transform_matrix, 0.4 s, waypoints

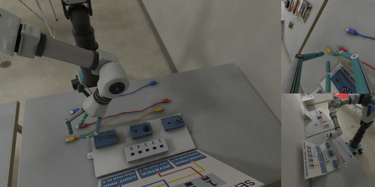R 580 -153 866, 7 -57 -82, 2 82 -57, 33, tips 0 -23 200, 20 11 200, -20 11 200. Camera 850 -62 1503, -46 28 -84, 39 92 9
matrix: -0.998 0.024 0.065 0.580 -0.018 0.820 -0.571 -0.153 -0.067 -0.571 -0.818 0.866; gripper: 0.033; thumb: 0.000 -0.023 0.200; index: 0.020 0.011 0.200; middle: -0.020 0.011 0.200

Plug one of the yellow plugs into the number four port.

matrix: -1.000 0.003 -0.012 0.579 0.010 0.764 -0.646 -0.155 0.007 -0.646 -0.763 0.851; gripper: 0.029; thumb: 0.000 -0.021 0.200; index: 0.019 0.010 0.200; middle: -0.019 0.010 0.200
